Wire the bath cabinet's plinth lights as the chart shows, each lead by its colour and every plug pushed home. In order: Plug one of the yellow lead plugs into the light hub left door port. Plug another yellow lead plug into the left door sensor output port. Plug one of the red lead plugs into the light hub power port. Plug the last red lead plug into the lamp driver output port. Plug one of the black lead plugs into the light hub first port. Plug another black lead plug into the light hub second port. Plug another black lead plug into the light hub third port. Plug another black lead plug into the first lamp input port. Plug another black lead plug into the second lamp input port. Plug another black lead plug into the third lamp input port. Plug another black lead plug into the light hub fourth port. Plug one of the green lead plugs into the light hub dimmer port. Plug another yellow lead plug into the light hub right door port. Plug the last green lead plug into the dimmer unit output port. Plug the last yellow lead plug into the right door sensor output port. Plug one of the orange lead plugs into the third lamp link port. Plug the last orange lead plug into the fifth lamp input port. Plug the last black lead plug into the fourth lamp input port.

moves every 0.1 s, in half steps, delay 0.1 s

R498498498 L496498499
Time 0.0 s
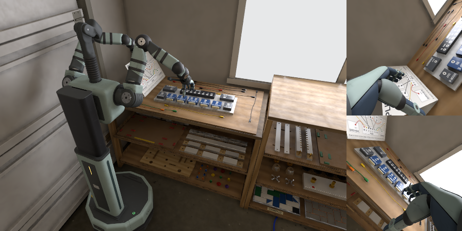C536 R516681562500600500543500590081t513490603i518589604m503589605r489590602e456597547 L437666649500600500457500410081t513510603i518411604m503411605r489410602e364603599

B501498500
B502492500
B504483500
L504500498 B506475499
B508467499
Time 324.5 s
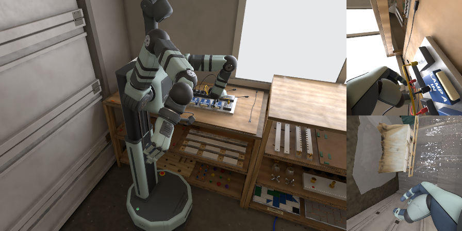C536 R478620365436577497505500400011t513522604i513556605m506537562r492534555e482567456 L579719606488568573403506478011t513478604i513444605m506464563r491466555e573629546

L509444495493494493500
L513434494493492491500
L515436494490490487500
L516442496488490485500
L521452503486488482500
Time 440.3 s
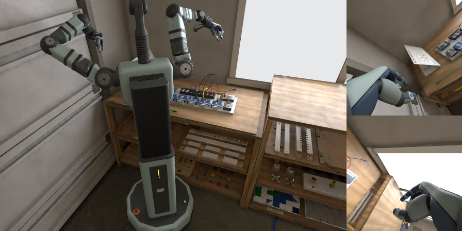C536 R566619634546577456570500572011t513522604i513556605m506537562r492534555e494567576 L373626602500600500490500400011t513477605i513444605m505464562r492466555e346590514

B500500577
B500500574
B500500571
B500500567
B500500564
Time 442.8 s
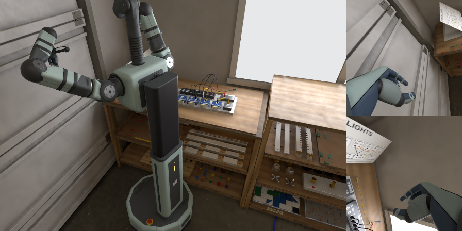C536 R470630665549587493518498598011t513522604i513556605m506537562r492534555e459564579 L339625536500600500549500413011t513477605i513444605m505464562r492466555e364590451

R457570461506504530500
R455570459506504530500
R457564463508504529500
R457564465508504529500
R458564469508504529500
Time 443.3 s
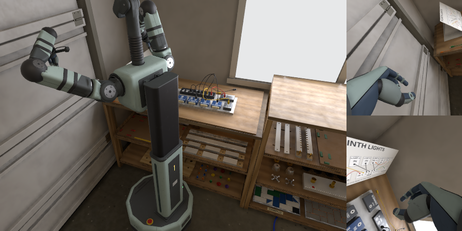C536 R456649655524597498523496597011t513522604i513556605m506537562r492534555e465562580 L339625536500600500549500413011t513477605i513444605m505464562r492466555e364590451

R458568471508504529500
R460568473508504529500
R462568475508502529500
R460572475508502529500
R456574473508504529500
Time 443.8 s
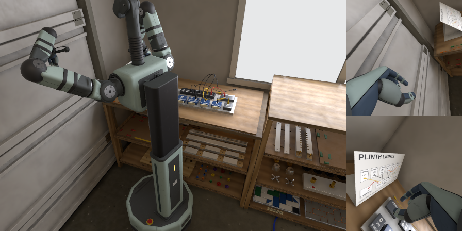C536 R442669647496600506527495596011t513522604i513556605m506537562r492534555e459566588 L339626536500600500549500413011t513477605i513444605m505464562r492466555e364590451

R454576472508504529500
R456580471508504529500
R460580475508504529500
R459576477508504531500
R455572480508504531500
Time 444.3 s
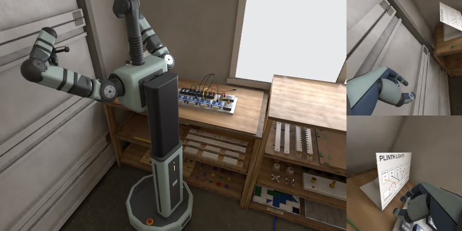C536 R431688641473595513531496595011t513522604i513556605m506537562r492534555e441579595 L339626536500600500549500413011t513477605i513444605m505464562r492466555e364590451

R456574483508504529500e416602505
R459578491508504529500e434612520
R459582497508504529500e449620525
R460582503508504527500e466620531
R461580509505504522500
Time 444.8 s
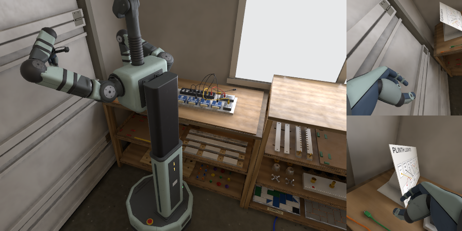C536 R417709638449583521535498594011t513522604i513556605m506537562r492534555e421607598 L339626536500600500549500413011t513477605i513444605m505464562r492466555e364590451

R465578511504502516500
R467572506504502514500
R468566500504502512500
R474552501503500510500
R482540504503500506500
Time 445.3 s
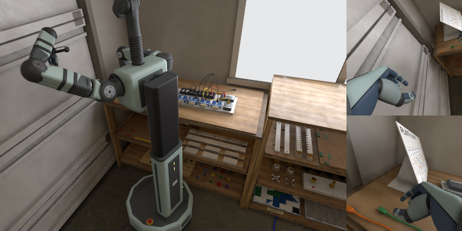C536 R406729640438574525538500593011t513522604i513556605m506537562r492534555e417632601 L339626536500600500549500413011t513477605i513444605m505464562r492466555e364590451

R492520503
R500506500
R502500500
hold
hold
R499502506
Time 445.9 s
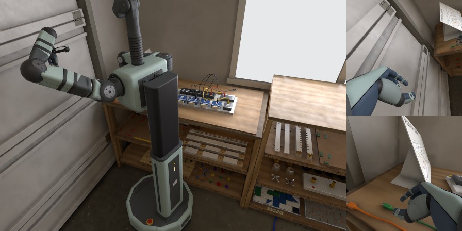C536 R403734640436572526538500593011t513522604i513556605m506537562r492534555e417638601 L339626536500600500549500413011t513477605i513444605m505464562r492466555e364590451

R491504511500500502500
R486510514
R484518514500502500500
R482524514
R481528512
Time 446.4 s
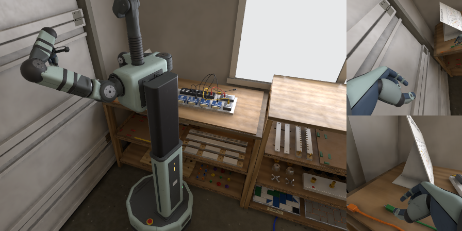C536 R400737643436572527538500592011t513522604i513556605m506537562r492534555e417640601 L339626536500600500549500413011t513477605i513444605m505464562r492466555e364590451

R485528510
R487528508
R491522505500500502500
R496516502
R500508502
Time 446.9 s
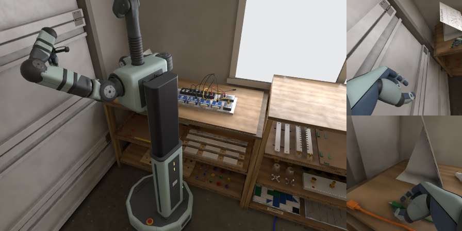C536 R396744645436572527539500592011t513522604i513556605m506537562r492534555e418646601 L339626536500600500549500413011t513477605i513444605m505464562r492466555e364590451

hold
hold
hold
R500502498t499503500i500497500
R498502496t499505500i500496500
hold
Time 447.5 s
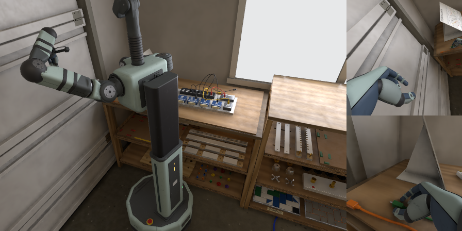C536 R395745646435571527538500592011t514523604i513556605m506537562r492534555e419647601 L339626536500600500549500413011t513477605i513444605m505464562r492466555e364590451

Rt499504500i500495500
Rt499505500i500495500
Ri500495500
Rt499505500i501494500
Rt499504498i501494498
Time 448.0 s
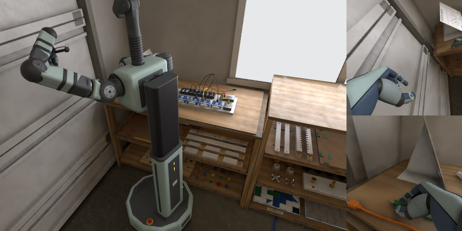C536 R395745646435571527539500592003t514528605i513551606m506537562r492534555e418647601 L339626536500600500549500413011t513477605i513444605m505464562r492466555e364590451

Rt500512496i502488495m500500498r500500498
Rt501518492i503481491m500500497
Rt501520492i503481492r500500497
Rm500500497
Ri501481491m500500497r500500498
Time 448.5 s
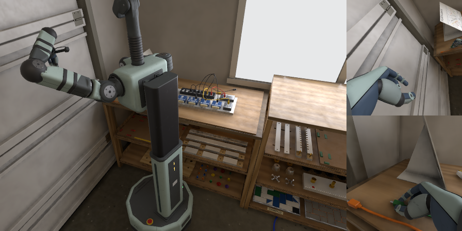C536 R395745645435571527538500592000t514530604i516548605m506537560r492534553e418648601 L339626536500600500549500413011t513477605i513444605m505464562r492466555e364590451

R504500499r500500498
R508490501500500498500m500500497r500500498
R516478500498500496500
R520460501497500494500t501514495i502487495m500500498r500500498
R527450503497500492500t500509497i501492497m500500498r500500498
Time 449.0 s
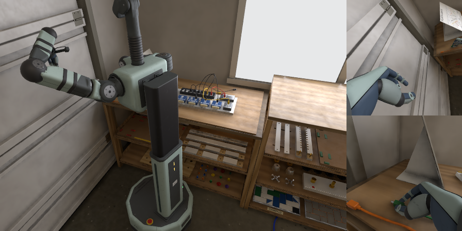C536 R396743645436572526538500592000t514530604i513548605m506537555r492534550e418645601 L339626536500600500549500413011t513477605i513444605m505464562r492466555e364590451

R533446504497500490500
R537442503497500490500m500501498r500501498
R537444503497498490500e502436500
R537446505496498488500
R541446507496498484500
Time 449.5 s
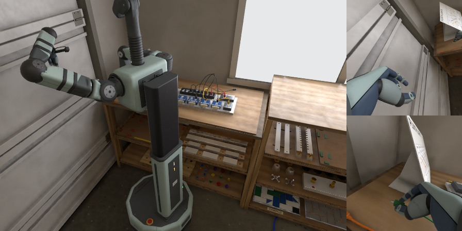C536 R404729646442578524538500593001t513530604i513550605m506538553r492535548e418628603 L339625536500600500549500413011t513477605i513444605m505464562r492466555e364590451

R547444508495498480500t501508498r499501500
R551444508493498479500
R551444506493498479500
R552444510493498479500
R554446511493498477500
